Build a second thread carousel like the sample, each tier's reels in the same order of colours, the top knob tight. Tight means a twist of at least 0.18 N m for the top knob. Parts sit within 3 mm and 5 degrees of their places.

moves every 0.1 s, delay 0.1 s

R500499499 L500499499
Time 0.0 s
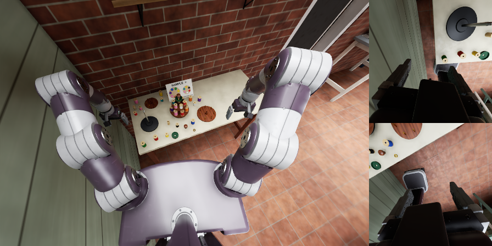C561 R571658348500600500599500511094e556549303 L394678346500600500599500511094e416567307

L503500500
L508502500
L517505502500499500500
L527509504
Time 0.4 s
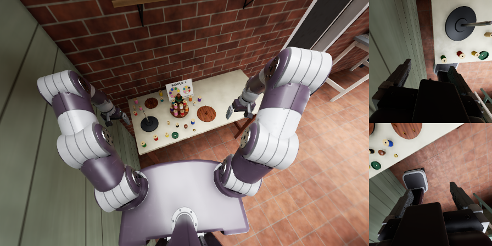C561 R571658348500600500599500511094e556549303 L400680347500600500599500512094e418567308

L538513506500499500500
L547516508500498500496
L552518510
L552518510501498500494
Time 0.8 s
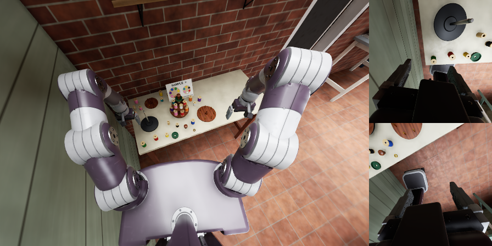C561 R570658348500600500599500511094e555549303 L419687351499600499599501514087e428571314

L552519510501498499500
L553520510501498499496
L553519511501498499500
L552518512501498499496
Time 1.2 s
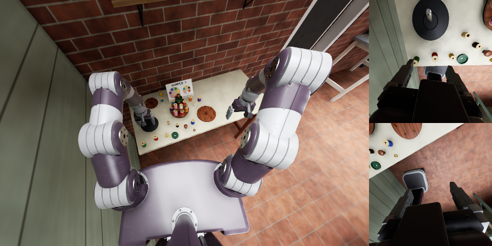C561 R570658348500600500599500511094e555549303 L439695356499600500599501517083e442577320

L552518511500498499500
L553519509500498499497
L554519509501498499500
L554519509501498499500
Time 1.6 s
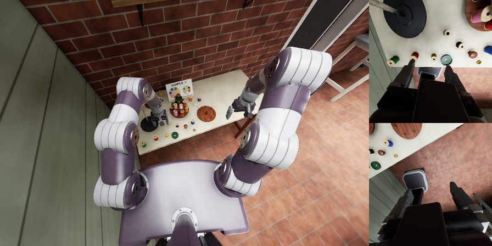C561 R570658347500600500599500511094e555549303 L464704361499600499598501520076e457587324

L553518509
L552517509501498499500
L547516507
L541515506501499499500
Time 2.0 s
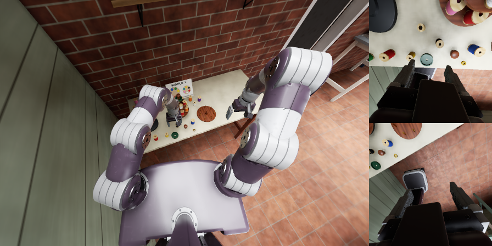C561 R570658347500600500599500511094e555549303 L483711364499600500597501522076e471598325

L530511505501499499500
L519506504
L510503502
hold
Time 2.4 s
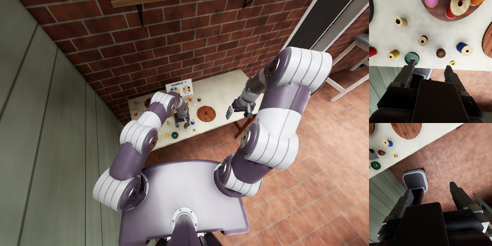C561 R570658347500600500599500511094e555549303 L493715366499600500597501523076e476604324

hold
hold
hold
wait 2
L498498499
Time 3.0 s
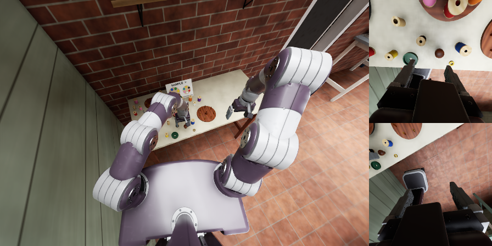C561 R570658348500600500599500511094e555549303 L493715367500600500597500523076e476604325

hold
hold
hold
B502496499
B507487497
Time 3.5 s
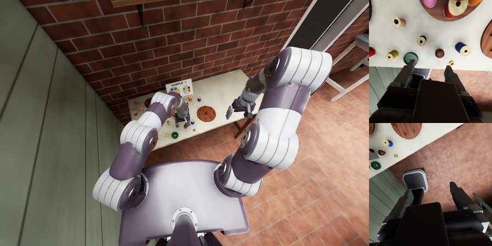C561 R570658348500600500599500511094e556549303 L493715367500600500597500523076e477604325

B513475494
L503500501 B518463490
B522453488
B526447487
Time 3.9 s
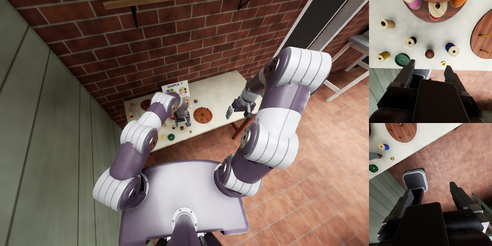C561 R571658348500600500599500511094e557549304 L494715367500600500597500523076e478604325

B527445486
B526447486
B523452488
B519460490
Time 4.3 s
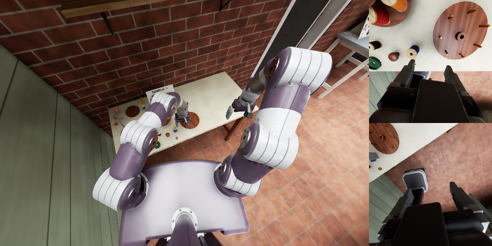C561 R570658347500600500599500511094e554549302 L492715366499600500597500523076e475604323

B514470492
R497498497 B509483495
hold
hold
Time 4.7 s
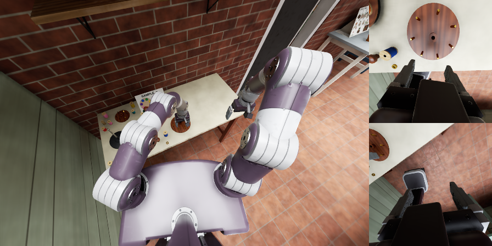C561 R569658347500600500599500511094e552548302 L491715366499600500597501523076e474603324

hold
hold
hold
hold
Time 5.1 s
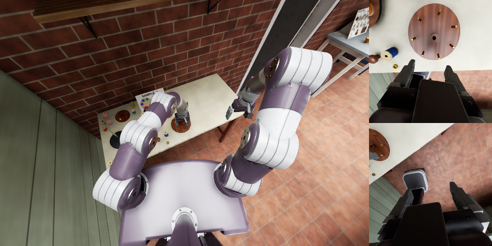C561 R571658348500600500599500511094e556549304 L493715367500600500597500523076e477604325

hold
hold
hold
hold
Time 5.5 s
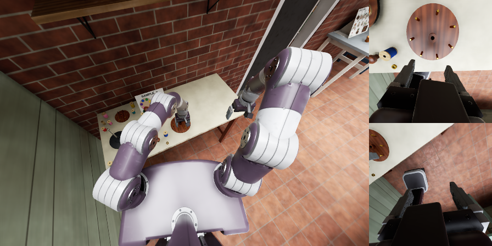C561 R570658347500600500599500511094e555549303 L493715366500600500597500523076e476604325

L499502499
L498506499
L496511499
L495515499
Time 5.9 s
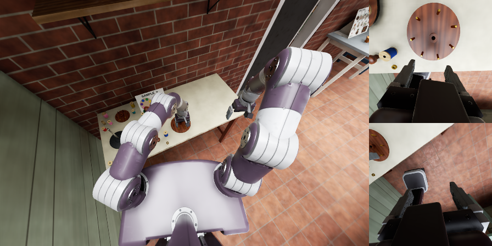C561 R570658347500600500599500511094e555549303 L492717367500600500597500523076e475606325

L496514498500499500500
L498509499
L499504499
hold
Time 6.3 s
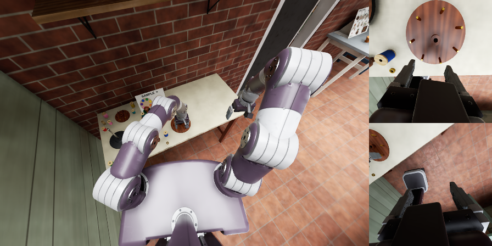C561 R570658347500600500599500511094e555549303 L491722366500600500597500524076e476611325

hold
hold
L499502499
L499506498
L500512498
